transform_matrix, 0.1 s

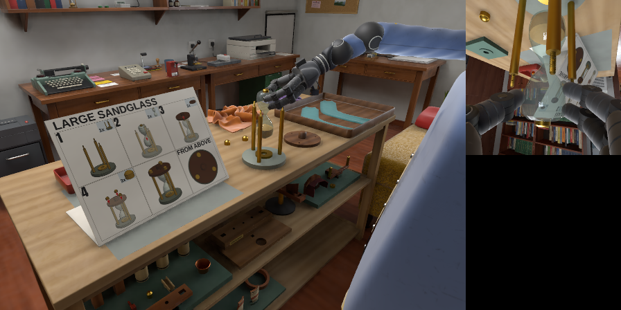R 628 -190 222, 47 73 -50, -84 54 0, 49, tips 0 -36 176, 15 34 178, -15 36 178. Base. Camera 24 578 493, 63 -64 -44, -71 -70 -1
matrix: -0.274 -0.839 0.470 0.628 -0.419 0.544 0.727 -0.190 -0.866 0.002 -0.500 0.222; gripper: 0.049; thumb: 0.000 -0.036 0.176; index: 0.015 0.034 0.178; middle: -0.015 0.036 0.178
base: 0.000 0.000 0.000

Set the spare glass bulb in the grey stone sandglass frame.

matrix: -0.275 -0.839 0.470 0.628 -0.420 0.545 0.726 -0.190 -0.865 0.002 -0.502 0.201; gripper: 0.034; thumb: 0.000 -0.022 0.173; index: 0.015 0.024 0.175; middle: -0.015 0.025 0.175
